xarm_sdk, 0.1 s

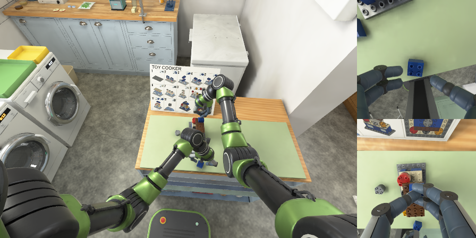R 646 -73 147, -1 0 -100, 12 -99 0, 0, tips 0 -1 141, 12 1 144, -12 0 144. L 406 -87 57, 1 0 -100, -34 -94 0, 42, tips 0 30 129, 12 -29 130, -12 -29 131. Base. Camera 107 6 884, 56 5 -83, 9 -100 0
right.set_servo_cartesian([645.8, -73.0, 147.3, 179.8, 0.5, 6.9])
right.set_gripper_position(0)
right.move_thumb(0.0, -1.3, 141.5)
right.move_index(11.5, 1.2, 144.3)
right.move_middle(-11.5, -0.2, 143.8)
left.set_servo_cartesian([405.6, -87.3, 57.4, -179.9, -0.4, -19.8])
left.set_gripper_position(281)
left.move_thumb(0.0, 29.9, 129.4)
left.move_index(11.5, -29.0, 130.3)
left.move_middle(-11.5, -28.6, 131.0)
base.move(0.0, 0.0, 0.0)

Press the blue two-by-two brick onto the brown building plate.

right.set_servo_cartesian([638.9, -74.1, 159.6, 179.8, 0.4, 6.8])
right.set_gripper_position(237)
right.move_thumb(0.0, -28.0, 145.4)
right.move_index(11.5, 27.4, 146.5)
right.move_middle(-11.5, 25.4, 146.7)
left.set_servo_cartesian([404.5, -87.4, 57.6, -179.8, -0.4, -19.8])
left.move_thumb(0.0, 29.4, 128.7)
left.move_index(11.5, -29.2, 130.2)
left.move_middle(-11.5, -28.5, 131.1)
base.move(-0.1, -0.1, 0.0)
